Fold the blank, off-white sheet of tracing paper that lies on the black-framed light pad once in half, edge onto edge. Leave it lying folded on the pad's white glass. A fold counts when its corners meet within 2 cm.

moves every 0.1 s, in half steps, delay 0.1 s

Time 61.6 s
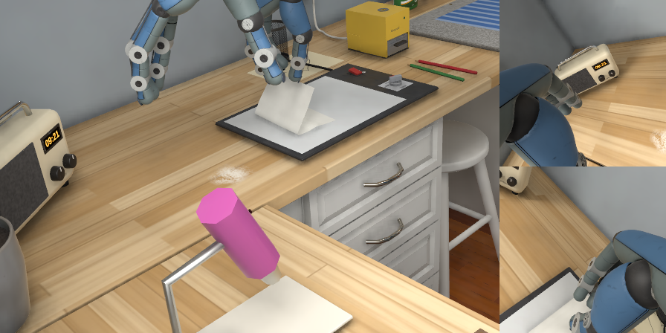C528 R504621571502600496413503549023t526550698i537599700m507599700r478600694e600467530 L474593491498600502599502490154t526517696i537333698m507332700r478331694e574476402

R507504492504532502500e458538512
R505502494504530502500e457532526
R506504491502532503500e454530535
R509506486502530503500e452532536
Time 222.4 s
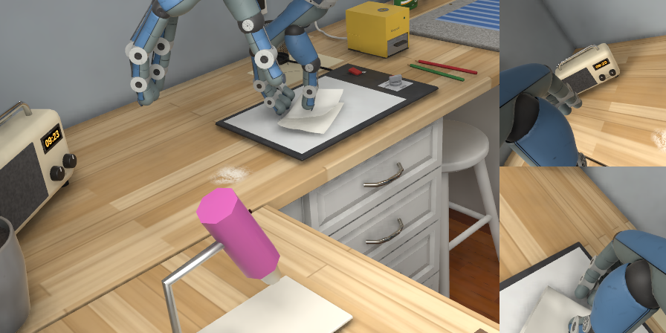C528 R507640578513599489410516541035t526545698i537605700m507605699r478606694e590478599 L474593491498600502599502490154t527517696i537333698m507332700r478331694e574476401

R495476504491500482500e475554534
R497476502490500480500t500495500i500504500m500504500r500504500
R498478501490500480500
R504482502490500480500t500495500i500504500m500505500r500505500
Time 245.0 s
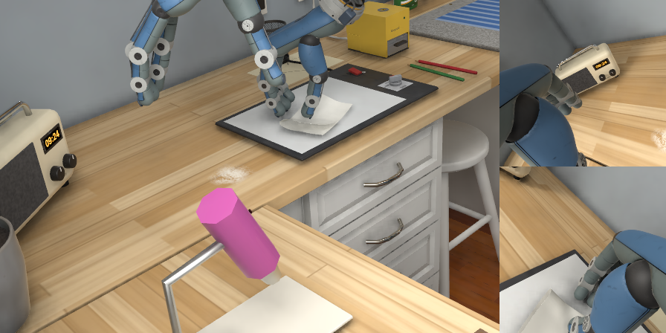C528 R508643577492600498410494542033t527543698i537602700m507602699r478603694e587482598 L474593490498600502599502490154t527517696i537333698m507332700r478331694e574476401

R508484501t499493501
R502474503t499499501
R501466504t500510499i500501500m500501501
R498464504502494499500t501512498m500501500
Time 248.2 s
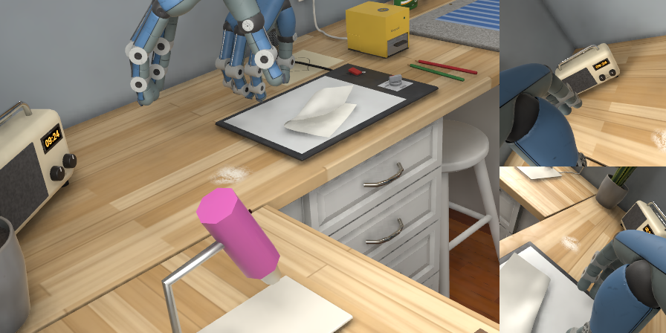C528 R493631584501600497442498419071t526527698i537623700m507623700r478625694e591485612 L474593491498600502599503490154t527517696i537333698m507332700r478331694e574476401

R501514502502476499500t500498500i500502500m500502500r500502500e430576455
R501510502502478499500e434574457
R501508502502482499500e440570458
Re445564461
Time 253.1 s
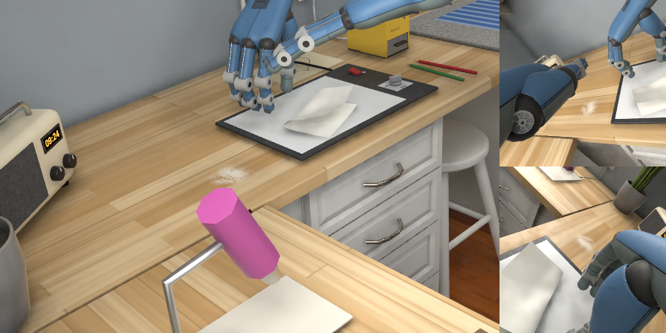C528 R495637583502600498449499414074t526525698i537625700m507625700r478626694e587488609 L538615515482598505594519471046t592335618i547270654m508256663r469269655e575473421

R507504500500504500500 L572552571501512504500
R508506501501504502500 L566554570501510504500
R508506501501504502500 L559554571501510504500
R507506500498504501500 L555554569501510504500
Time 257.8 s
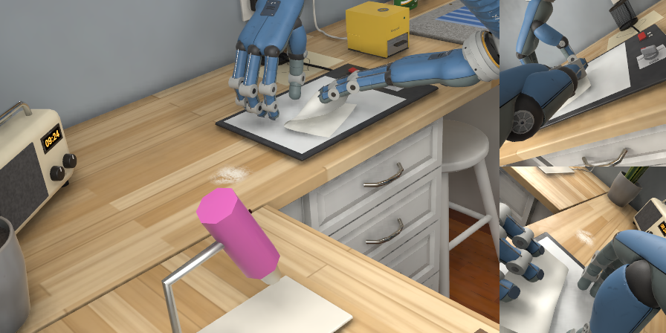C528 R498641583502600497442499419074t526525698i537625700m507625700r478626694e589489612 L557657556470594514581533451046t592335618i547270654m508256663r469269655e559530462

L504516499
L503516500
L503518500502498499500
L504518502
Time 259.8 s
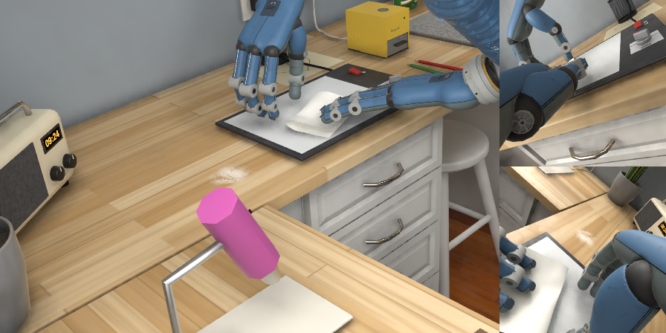C528 R498641583502600497442499419074t526525698i537625700m507625700r478626694e589488613 L558667557470594516582534454046t592335618i547270654m508256663r469269655e559542462

L503508498
L503508498
L504508499
L503508500
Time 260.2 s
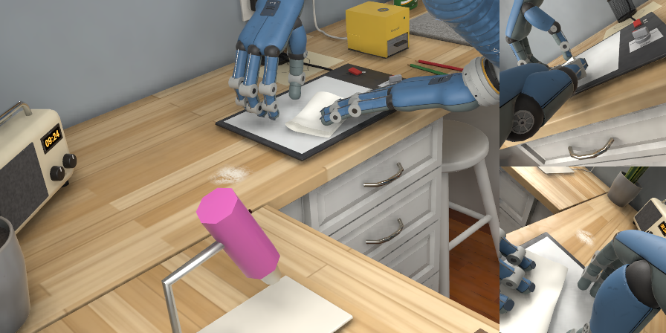C528 R498641583502600497442499419074t526525698i537625700m507625700r478626694e589488613 L558669557470594516582534454046t592335618i547270654m508256663r469269655e559543462

L503508500
L504508499
L504508499
L504508499
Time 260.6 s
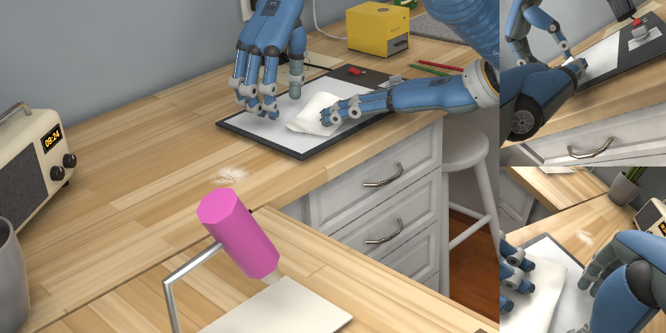C528 R498641583502600497442499419074t526525698i537625700m507625700r478626694e589488613 L558669557470594516582534454047t592335618i547270654m508255662r469269655e559544463

hold
L503506498
hold
Lm501502502
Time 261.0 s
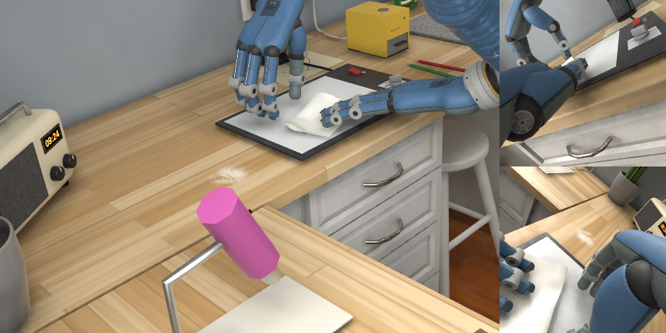C528 R498641583502600497442499419074t526525698i537625700m507625700r478626694e589488613 L558670557470594516582535454047t592335618i547270654m507254661r469269655e559545463

hold
Lm501502503
hold
L504504499m501503504
L503506500
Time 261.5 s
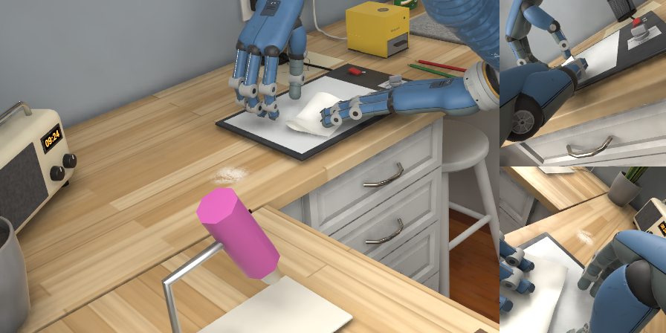C528 R498641583502600497442499419074t526525698i537625700m507625700r478626694e589488613 L558670557469594516582535454047t592335618i547270654m508254661r469269655e559545463

L500508500m500503504
L498506501m500504504
L497506502
L492506503
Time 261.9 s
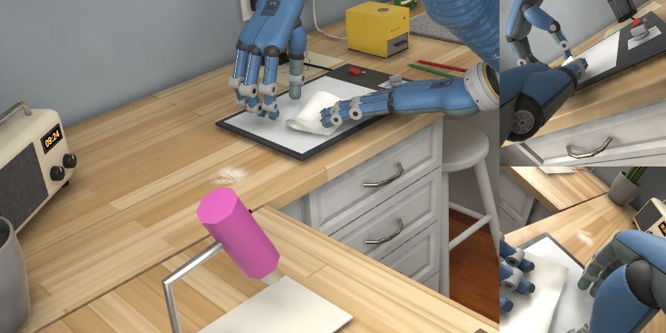C528 R498641583502600497442499419074t526525698i537625700m507625700r478626694e589488613 L557670557469593517582536455047t592335618i547270654m508255662r469269655e559545463

L491506504
L489506506
L486506505m501503504
L485506507
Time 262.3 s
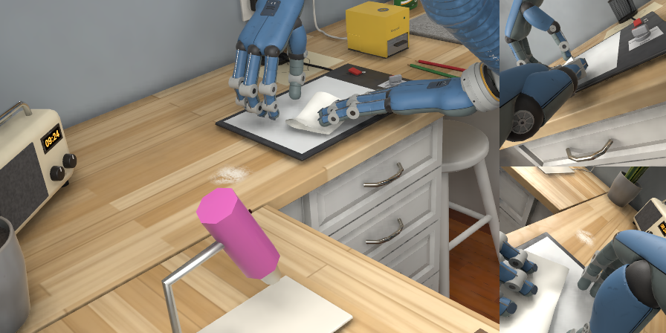C528 R498641583502600497442499419074t526525698i537625700m507625700r478626694e589488613 L556670558468593517582536455047t592335618i547270654m507255662r469269655e559545463

L483506508
L483506508
L485506507
L485506507e491504479
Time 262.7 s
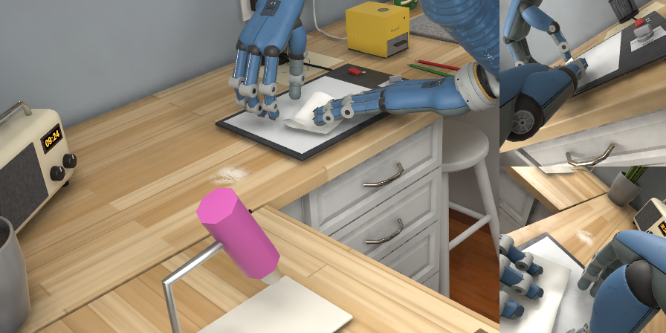C528 R498641583502600497442499419074t526525698i537625700m507625700r478626694e589488613 L553670560468593517581536455047t592335618i547270654m508255662r469269655e559545463

L486506505e491504479
L490506503e491504479
L494504502e491502479
L496504501e491502479
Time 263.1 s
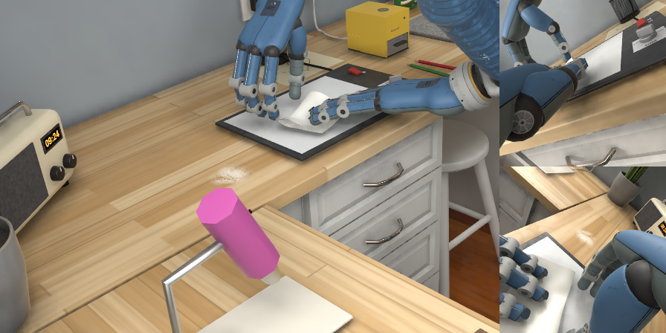C528 R498641583502600497442499419074t526525698i537625700m507625700r478626694e589489612 L551670561468593517581536455047t592335618i547270654m508255663r469269655e559545463

hold
Lm500503503
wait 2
L497506500m500503502
L494506502
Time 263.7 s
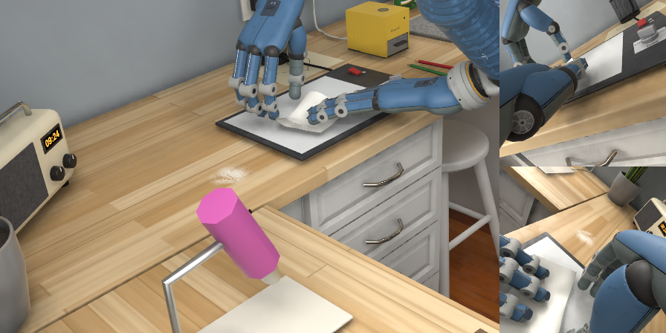C528 R498641583502600497442499419074t526525698i537625700m507625700r478626694e589489612 L551670561468593517581536455046t592335618i547270654m508256663r469269655e559545463

L488506507
L484506509m499502503
L482506509
L482506509
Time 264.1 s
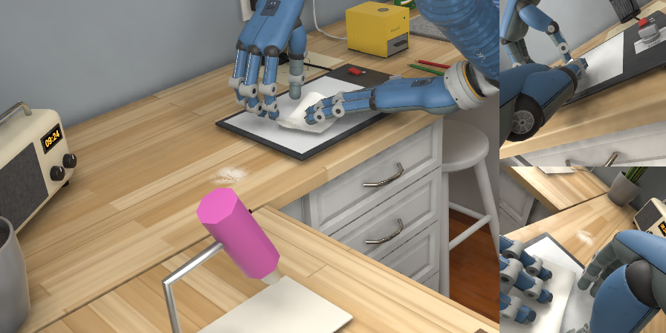C528 R498641583502600497442499419074t526525698i537625700m507625700r478626694e589489612 L549670562468593517582536454046t592335618i547270653m508256662r469269655e559544463

L483506508
L485506507
hold
hold
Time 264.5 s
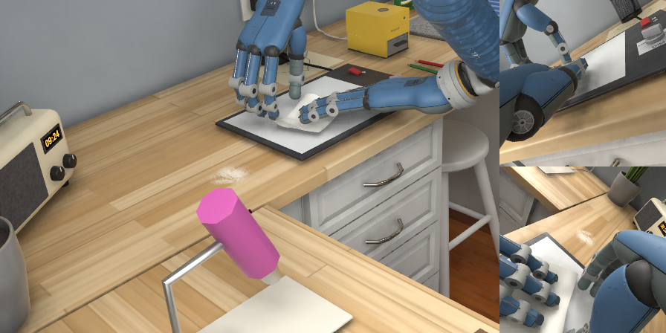C528 R498641583502600497442499419074t526525698i537625700m507625700r478626694e589489612 L546670564468593517581536455047t592335618i547270653m507255662r469269655e559544463

hold
hold
L502502496
L505500496m501502504
L506492495
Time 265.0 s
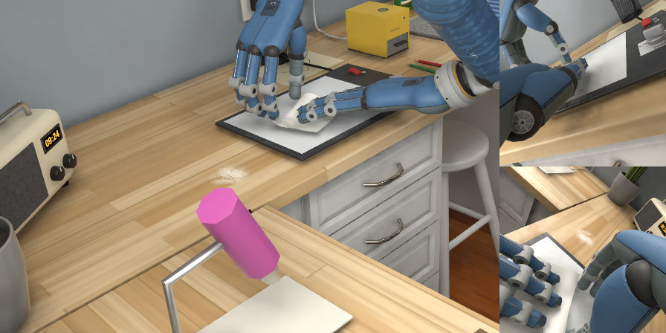C528 R498641583502600497442499419074t526525698i537625700m507625700r478626694e589489612 L546670564468593517581536454047t592335618i547270653m507255662r469269655e559544463

L506486495
L505476496m501500500
L505468496m500498497
L506460498e491482474
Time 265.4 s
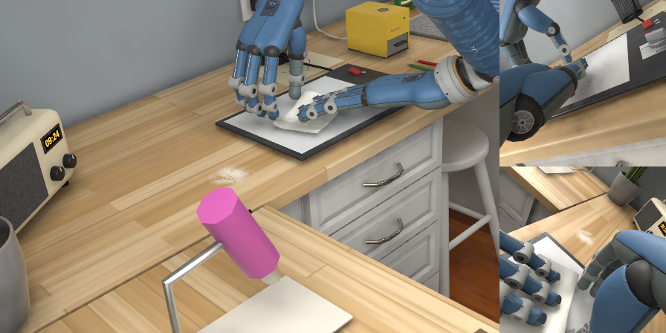C528 R498641583502600497442499419074t526525698i537625700m507625700r478626694e589489612 L547668563470594516582534454046t592335618i547270653m508256665r469269655e559542462

R501500502 L505454496m499497496e492476476
R500500503 L504444495500500500500m500497496e491470472
R498500504 L503430490502500503500m500497497e491460469
R496500505 L502422489503500508500m500497496e493460470
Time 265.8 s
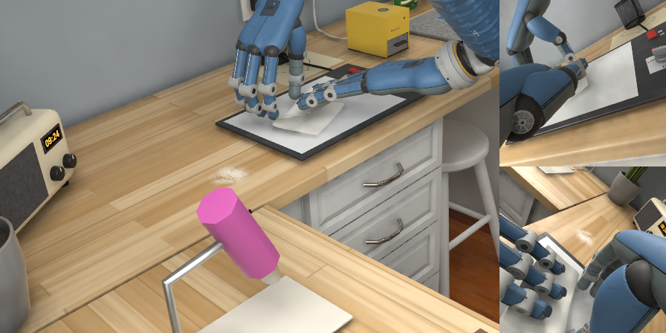C528 R498641584502600497442499419074t526525698i537625700m507625700r478626694e589489612 L547659563470594516582534454046t592335618i547270653m508257666r469269655e558534459

R496502505 L500420487507500512500
R495502504 L500422487508502517500m500498497
R497506502 L500428487510502520500m500501500
R500508503 L503432488511502522500m500501501
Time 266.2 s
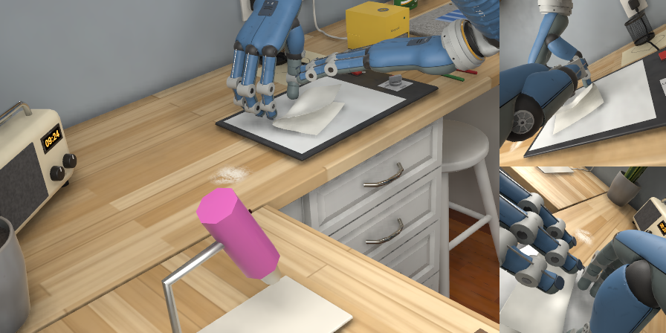C528 R497641584502600497442499419074t526525698i537625700m507625700r478626694e589489612 L546647561464591520579541455047t592335618i547270653m508254661r469269655e558529457

R501508502 L505436486513502523500
L505442486514502525500
R503506500 L506448488515502526500e497504492
R503506500 L507454490514502525500e496510491
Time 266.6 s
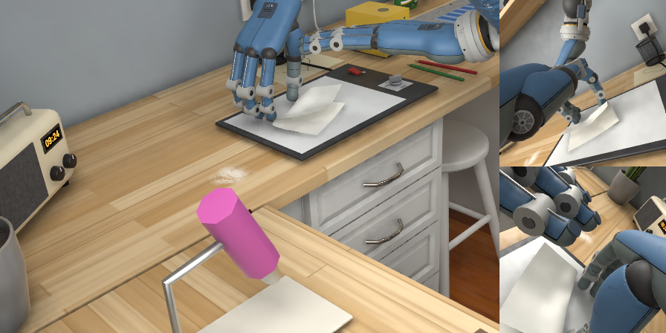C528 R497642584502600497442499419074t526525698i537625700m507625700r478626694e588490612 L545636560454584528573554458047t592335618i547270653m508255662r469269655e558524457

R503508500 L507462492513500523500
L505470494510500523500
L505476494509500518500
L504482495507500515500
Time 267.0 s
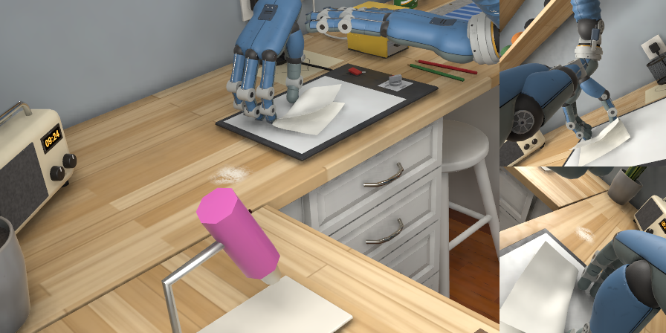C528 R497643584502600497442499419074t526525698i537625700m507625700r478626694e588491612 L545628559443574534564567462047t592335618i547270653m508255662r469269655e559525459

L505488496506500511500
hold
hold
hold
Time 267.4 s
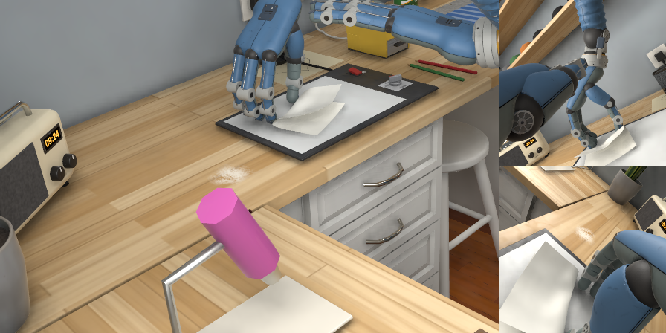C528 R497643584502600497442499419074t526525698i537625700m507625700r478626694e588491612 L545626559440571536561570464047t592335618i547270653m508255662r469269655e559526460

hold
hold
hold
R504502502 L503500500
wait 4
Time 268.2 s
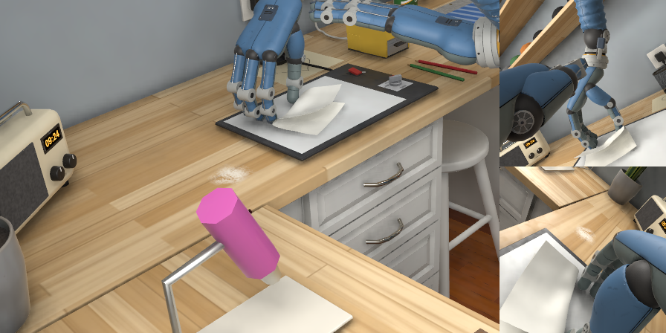C528 R497643584502600497442499419074t526525698i537625700m507625700r478626694e588491612 L545626559439571536561571464047t592335618i547270653m508255662r469269655e559526460

Lt505503502i500501501m500501501
Lt528528517i497514515m500510509r501503504
Lt534572546i494534530m499534525r503517516
Lt502617569i492548535m499549529r506536528
Lt435641565i493545526m499554525r507550531
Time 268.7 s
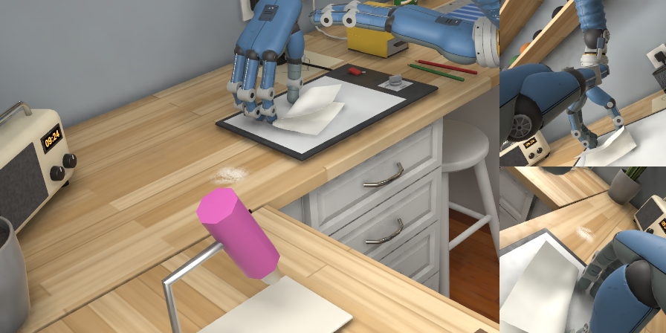C528 R497643584502600497442499419074t526525698i537625700m507625700r478626694e588491612 L545626559440571536561570463065t625378647i542297679m507277680r471279665e559525460

Lt403618536m500542513r505535519
Lt431566509m500527506r503522509
Lt464528496r501513504
Lt488509497
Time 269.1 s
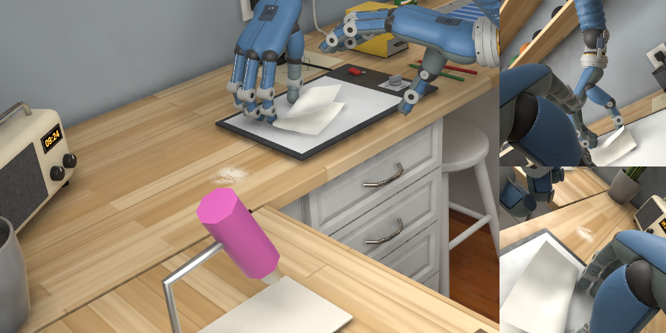C528 R497643584502600497442499419074t526525698i537625700m507625700r478626694e588491612 L545626559439571536561570463152t536511699i537337700m507329699r478323691e559525460

Lr500506502
Lm500501500
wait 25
L501504502502500503500t499494501i500499500m500502500r500502500
L495506504504500505500t499489502i500506500m500510500r500510500
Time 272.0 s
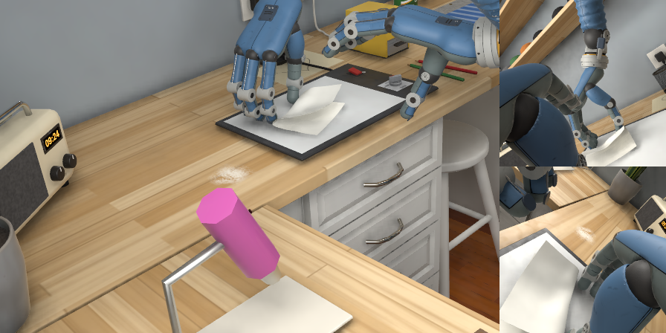C528 R497643584502600497442499419074t526525698i537625700m507625700r478626694e588491612 L545626559439571536561571464154t527517696i537337700m507332699r478331693e559526460

L489510508505500506500t499483501i500510500m500512500r500513500
L481514512t500487500i500511499m500512500r500512500
L475518514t500490499i500510499m500512500r500513500
L474520515500500500500t500488500i500511500m500512500r500513500
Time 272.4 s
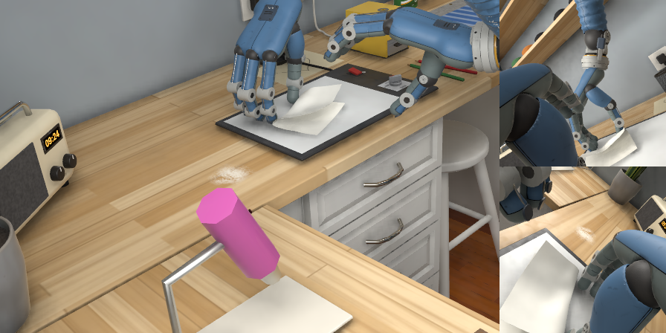C528 R497643584502600497442499419074t526525698i537625700m507625700r478626694e588491612 L542627561437568537559573465126t526499698i536349700m507345699r478345693e559528461

L472520516t500485500i500513500m500512500r500513500
L474520515t500485500i501513500m500512500r500513500
L474522515t500489500i501512500m500512500r500512500
L475524514t500490500i500513500m500512500r500512500
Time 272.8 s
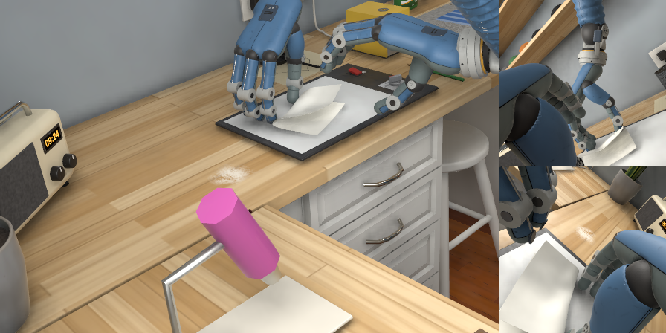C528 R497643584502600497442499419074t526525698i537625700m507625700r478626694e588491612 L538630563437569537559573465099t526485698i537362700m507359699r478360693e559529462

L477526513t500491500i500512500m500512500r500512500e488536481
L478526511t500492500i500512500m500512500r500512500e486548475
L478526511t500492500i500512500m500512500r500512500e486546475
L481524512t500492500i500512500m500512500r500512500e489540478
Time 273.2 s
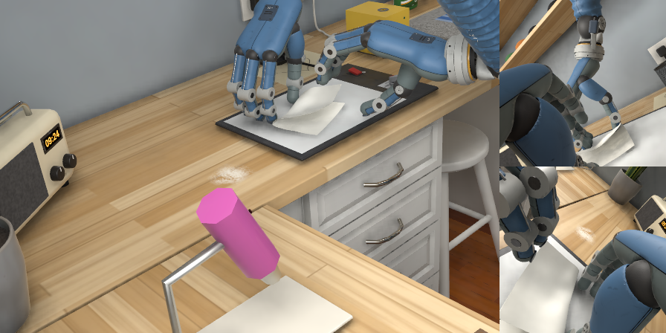C528 R497643584502600497442499419074t526525698i537625700m507625700r478626694e588491613 L533634565438569537559573465072t526474698i537378700m507374699r478375693e559532461

L478518511t500491500i500510500m500512500r500512500e494530489
L481514512t500491500i500505500m500510500r500505500e494522489
L480510510t500492500i500503500m500505500r500504500
L484508509t500497500i500502500m500503500r500502500
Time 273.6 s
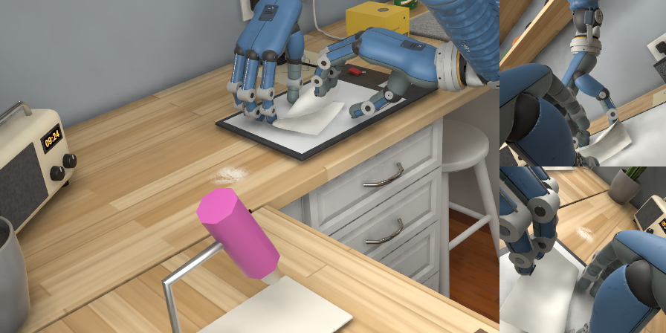C528 R497643584502600497442499419074t526525698i537625700m507625700r478626694e588491613 L530637567438569537559573465049t526464698i537390700m507389699r478389693e558536460

L486508508t500497500
L489508508i500502500
L492506506t501491498i500505499m500503499
L494506505t500498500i500501500m500501500
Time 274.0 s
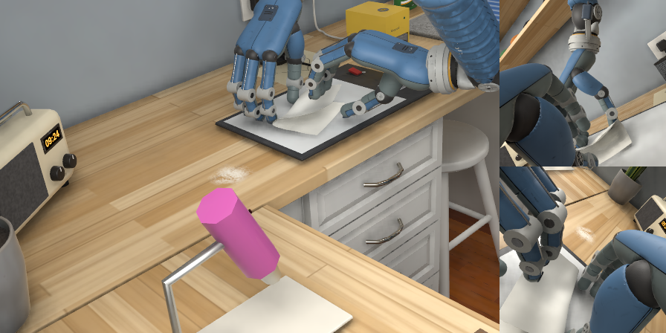C528 R497643584502600497442499419074t526525698i537625700m507625700r478626694e588491613 L527638569438569537559573465041t526459698i537392700m507392699r478391693e558537461

Lt500501500i500499500
hold
hold
hold
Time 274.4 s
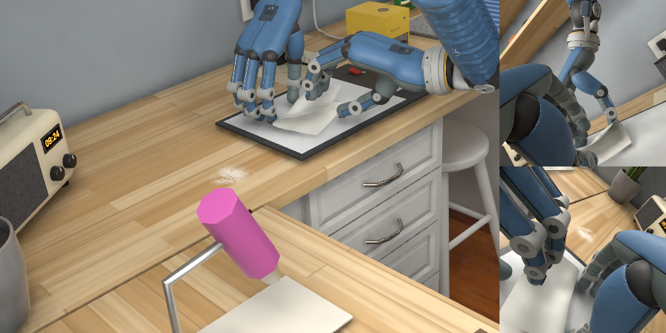C528 R497643584502600497442499419074t526525698i537625700m507625700r478626694e588491613 L526639570438569537559573465040t526458698i537393699m507393699r478391693e558537461

L501502502
L498502501
L495502504
L492502503t500501500i500499500r500501500
L491502504t500497500i500501500m500501500
